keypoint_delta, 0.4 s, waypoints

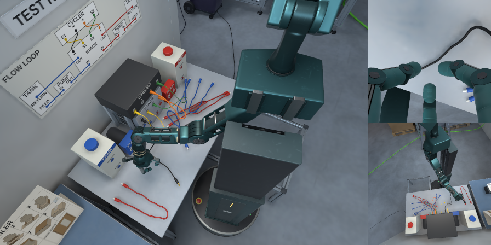R -242 1109 396, 20 98 4, 43 -12 90, 28, tips 0 -22 152, 19 11 153, -19 11 153. Base. Camera 2055, -6 86 50, 100 6 0

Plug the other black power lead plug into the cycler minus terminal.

R546514486493500492460510493i500501500m499500500 B500500500
